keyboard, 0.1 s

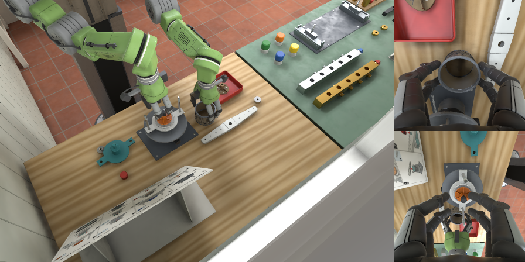R -127 701 512, 4 100 4, -59 -1 81, 34, tips 19 -25 146, 18 24 147, -18 24 147, -18 -25 147. L 29 850 612, 0 100 0, 58 0 -82, 70, tips 18 43 147, 18 -43 147, -18 -44 147, -18 44 147. Base. Camera 901, 0 85 52, 100 0 0

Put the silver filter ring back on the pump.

R> a23 s9 j1 L> x16 thumb 0 4 0 middle 0 -1 0
